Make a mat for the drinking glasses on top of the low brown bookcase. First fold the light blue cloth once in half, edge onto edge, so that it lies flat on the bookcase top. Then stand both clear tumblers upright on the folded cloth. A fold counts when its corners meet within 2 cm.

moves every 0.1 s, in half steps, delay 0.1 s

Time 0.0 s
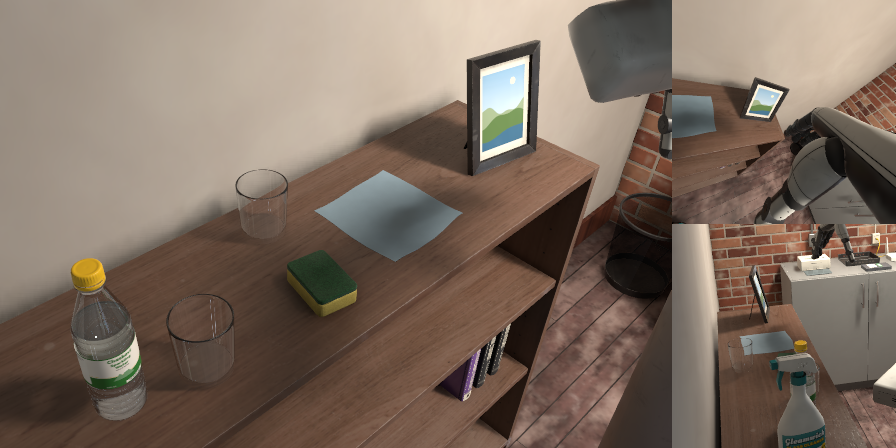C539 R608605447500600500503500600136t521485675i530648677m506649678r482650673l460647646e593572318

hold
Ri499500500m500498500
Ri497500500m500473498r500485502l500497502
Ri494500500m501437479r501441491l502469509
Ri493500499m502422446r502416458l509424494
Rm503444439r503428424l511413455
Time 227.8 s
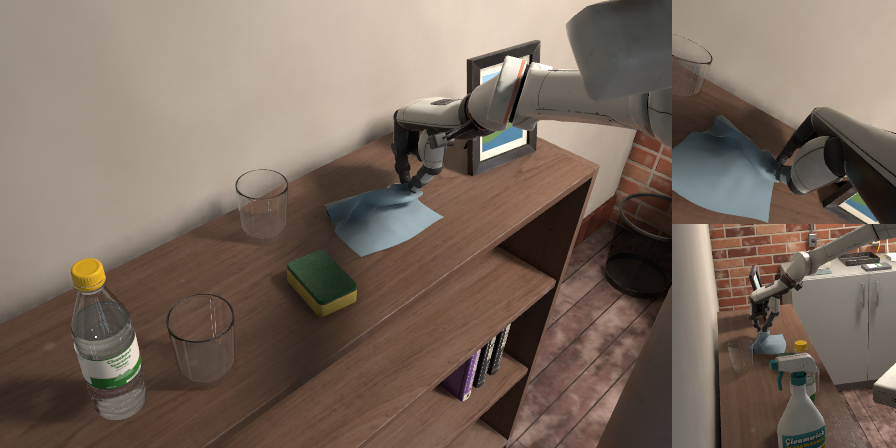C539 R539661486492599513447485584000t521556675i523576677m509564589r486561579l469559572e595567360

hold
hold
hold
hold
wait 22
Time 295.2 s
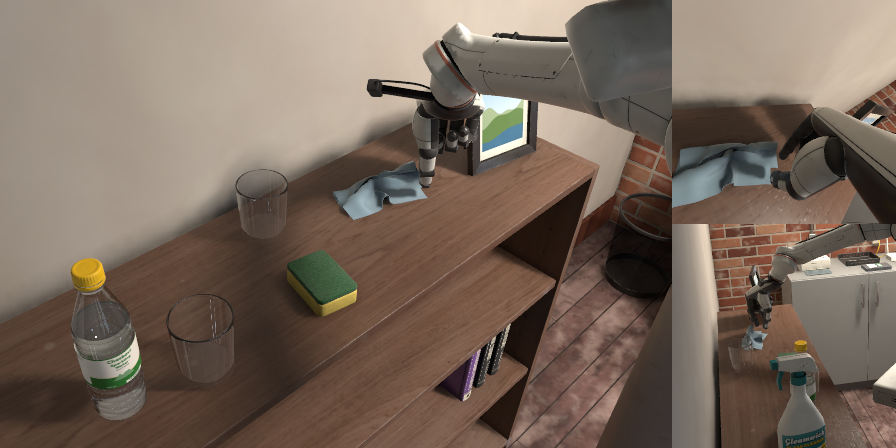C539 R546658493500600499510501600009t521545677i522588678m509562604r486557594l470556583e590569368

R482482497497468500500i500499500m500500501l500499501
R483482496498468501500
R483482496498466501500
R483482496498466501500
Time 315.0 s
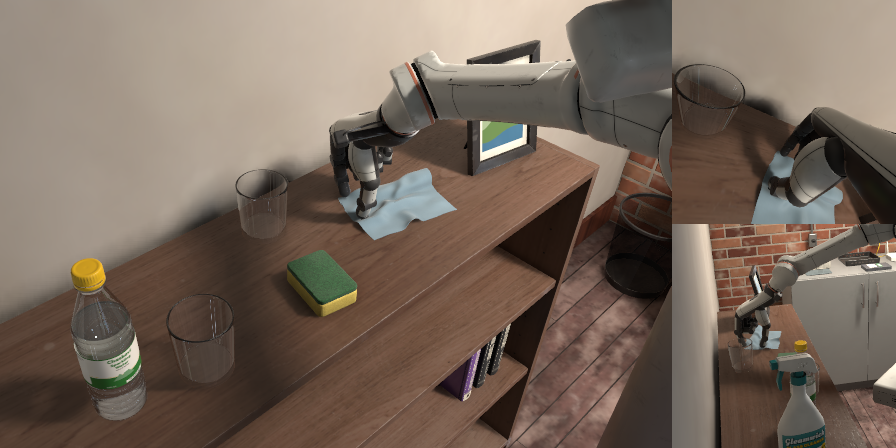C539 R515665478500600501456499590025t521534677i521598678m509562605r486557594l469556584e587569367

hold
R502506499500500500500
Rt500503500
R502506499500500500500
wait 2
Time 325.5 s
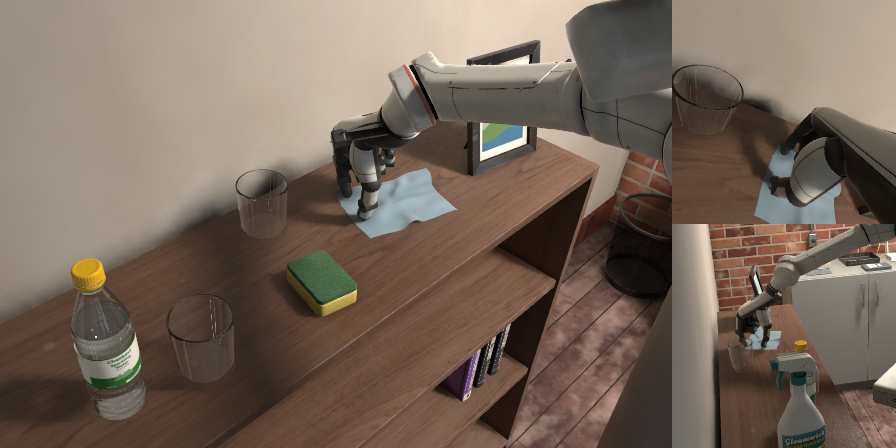C539 R516665477500600500461500592025t521535677i521600678m509562606r486557594l470556584e587569366

R502506499
R502508499500498500500
R502498499500500500500t501499500i500501500
hold
hold
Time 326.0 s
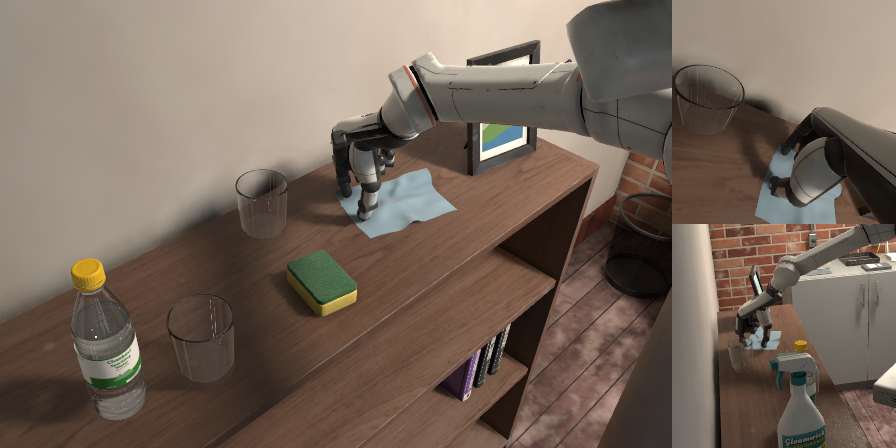C539 R516665477500600500461500592026t521534676i521601678m509562606r486557594l470556584e587569366

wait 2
Ri499500500
Rt500502500i500499500
R503502500t501506499i501495499m500500497r500500498l500500498
R503506500t501509498i502491498m500499495r500500496l500500496
R503508497i501492499r500500496l501500496
Rt500503500i500497500m500500495r500500496l501501496
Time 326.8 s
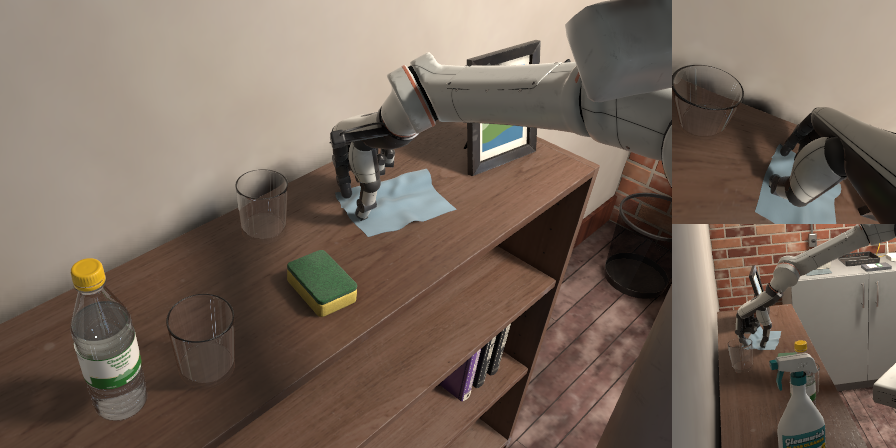C539 R516665477500600500461500592017t522540675i523594677m509561602r486557591l470556582e587569366

Ri499501501m500500495r500500496l501501496
R503506497t499498501r500500496
Rm500501496r500501497l500501497
Rm500501499r499502499l500501500
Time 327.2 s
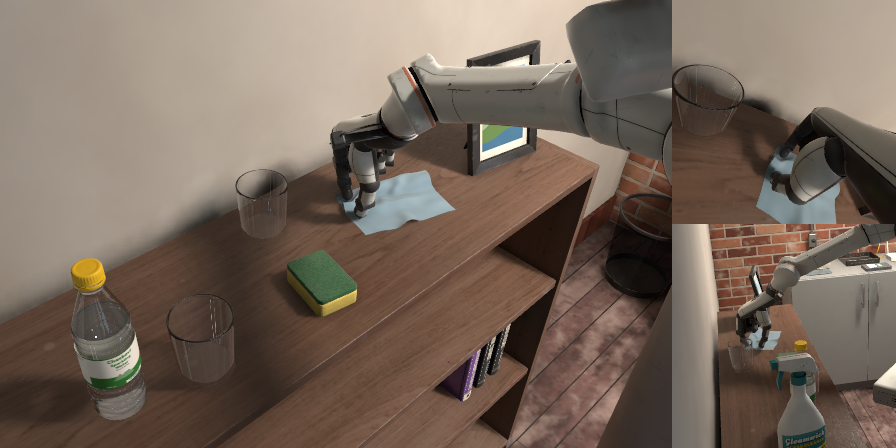C539 R516665477500600501461499592014t522542675i522593677m509561597r486557587l470557578e587569366

Ri500502501m500501501r499502501l500500502
Rt500497501m500500504r500501503l500499503
R504508499t500500501i499500500m500500505r500500503l501499503
Rt500505499i500495499m500500502r500500501l501499501
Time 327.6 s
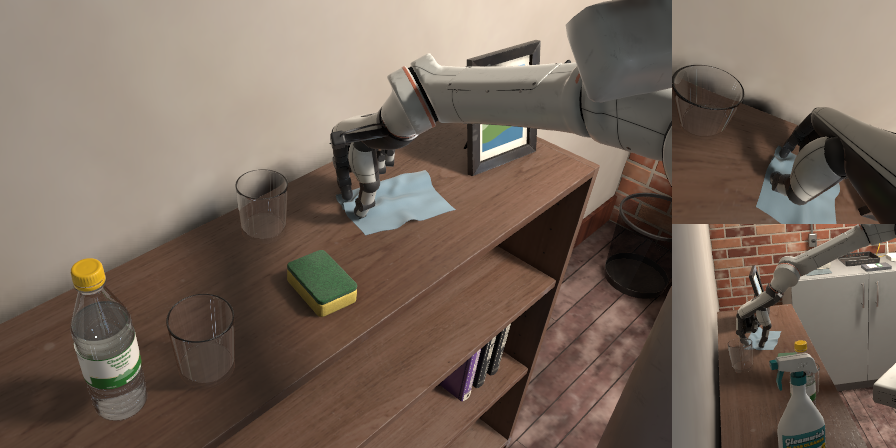C539 R516665477499600501461499592015t522541676i522593677m509562599r486558588l469557579e587569366

Rt501511498i501490498m500500497r500501497l501501498
Rt500509498i501491498l501501497
Rt500504499i500496499m500500496r500501496l501501497
Rt499499501i499501501m500500496r499501496l500501497
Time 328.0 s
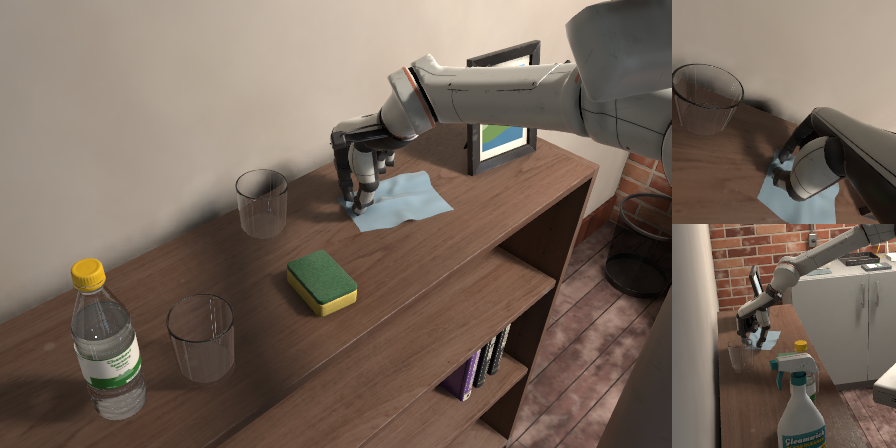C539 R516665477500600501461499592002t522550674i523585675m510562596r486559585l470558577e587569366

R503506497t500500501i500500501m500500496l500501497
R503508497t500501500i500499500m500500496r499501496l500501497
Ri500499500m500501497r500501497l500501497
Rt499498501i499501501l500500499
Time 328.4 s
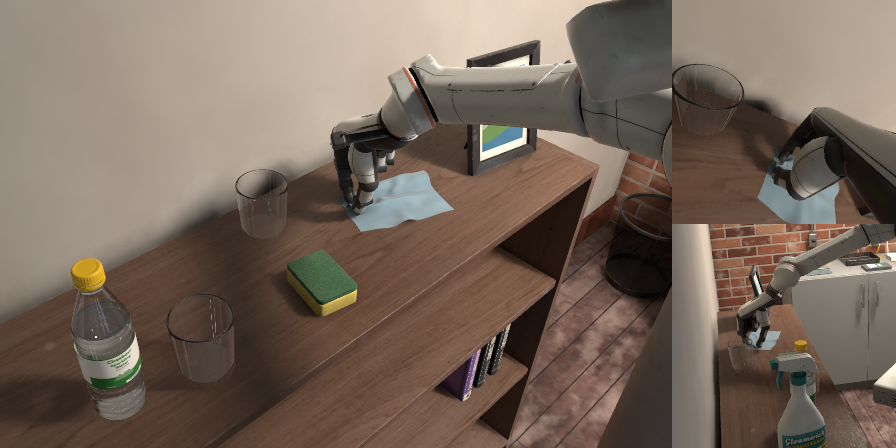C539 R516665477500600501461499592001t522551674i523584676m510562591r486560581l469559573e587569366

Rt500500501i500499501m499501501r500501500
Rt500505499i500495499m499501501
Rt500504499m500501500r500501500
Rt500502500i500498500m500501499r500501499
Rt500502500i500498500
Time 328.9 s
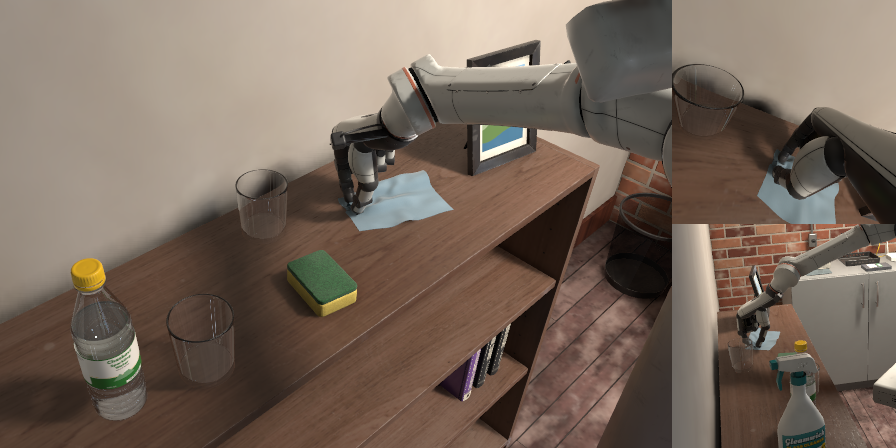C539 R516665477499600501461499592000t522553674i523582676m509564590r486561580l469559573e587569366

Rt500505499i500495499
Rt500504499i500496499l501501499
Rt500501500i500498500
Rt500498501i500501501
Rt500497501i500502501m500499502r500499501l501499501
Rt500497501i500503501m500499504r500498503l501498503
Ri499503501m500499506r500498505l501498505
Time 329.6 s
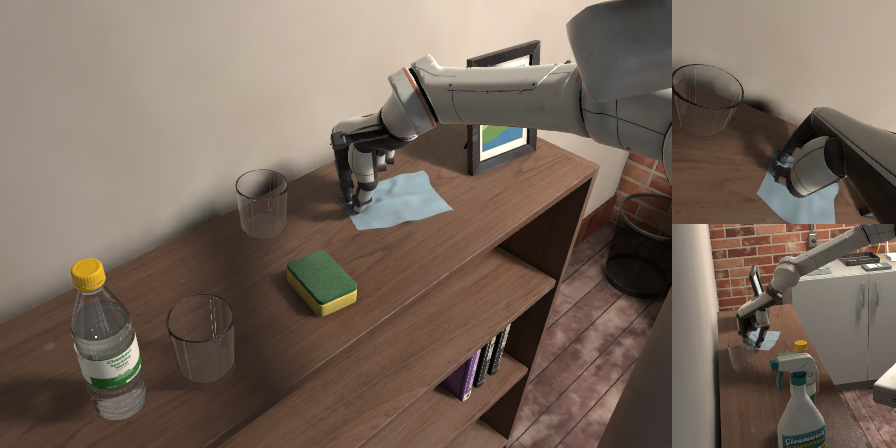C539 R516665477499600501461499592000t522553675i523581677m509563591r486561580l469559573e587569366

Rt499497501i499503501m500499506r500498505l501498505
Rt500499501i500501501m500499506r500499505l501499504
Rt500503500i500497500m500500503r500500502
Rt501507498i501494498m500501498r499501498l500501498
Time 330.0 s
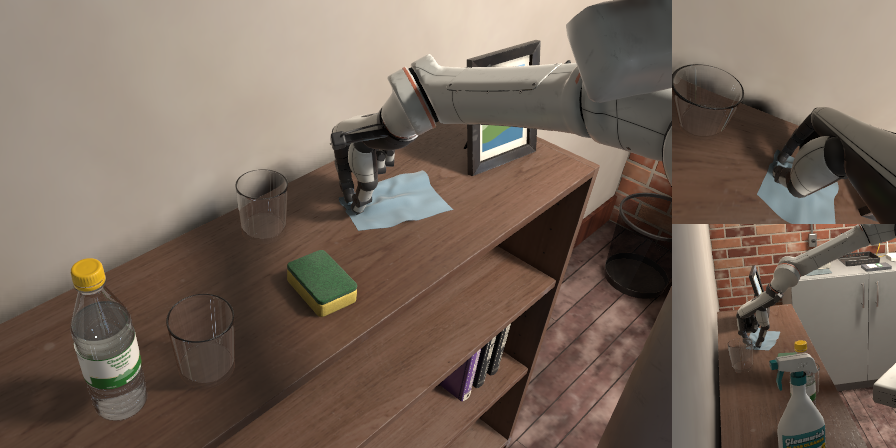C539 R516665477499600501461499592000t522553675i523581677m509562598r486558587l470556579e587569366

Rt500506498m500500496r499501496l500501497
Rt500502500i500498500m500500496l500501497
R503508497t500500501i500501501m500500496r500501497l500501497
Rt500503500i500498500m500501498l500501499
